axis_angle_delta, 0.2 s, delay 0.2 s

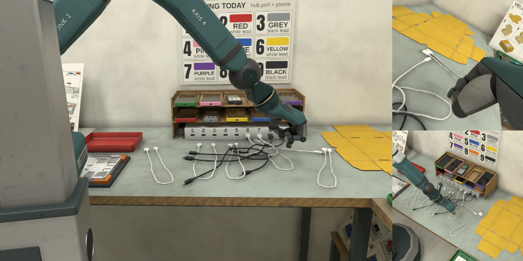R 119 -618 890, 26 -8 -96, -30 -96 0, 0, tips 29 51 85, 17 52 126, 6 44 81. Base. Camera -654 -263 1178, 95 -14 -29, -15 -99 -3

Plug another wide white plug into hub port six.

position: 0.0 0.0 -0.9; rotation: 0.09 -0.82 0.57 0.1; thumb: -0.9 -0.7 -0.5; index: 0.0 -0.3 -0.1; middle: 0.0 0.0 -0.7
base: 0.0 0.0 0.0
